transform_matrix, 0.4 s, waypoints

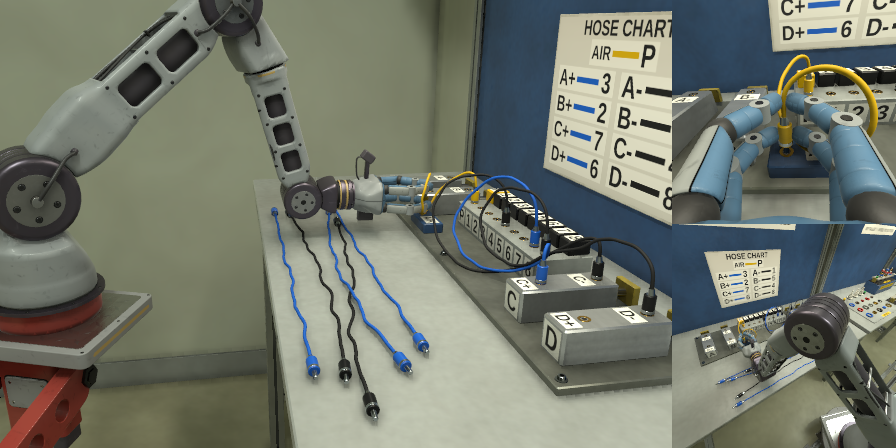R 727 -569 73, 38 -92 -4, -93 -38 -3, 1, tips 19 -8 148, 18 9 148, -18 14 146, -18 -12 146. Base. Camera -469 -620 402, 93 18 -32, 19 -98 0
matrix: -0.014 -0.925 0.379 0.727 -0.054 -0.378 -0.924 -0.569 0.998 -0.034 -0.045 0.073; gripper: 0.001; thumb: 0.019 -0.008 0.148; index: 0.018 0.009 0.148; middle: -0.018 0.014 0.146; ring: -0.018 -0.012 0.146
base: 0.000 0.000 0.000

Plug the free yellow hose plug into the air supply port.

matrix: -0.013 -0.925 0.379 0.727 -0.055 -0.378 -0.924 -0.568 0.998 -0.033 -0.046 0.069; gripper: 0.000; thumb: 0.018 0.020 0.131; index: 0.018 -0.029 0.123; middle: -0.018 -0.020 0.126; ring: -0.018 0.021 0.126
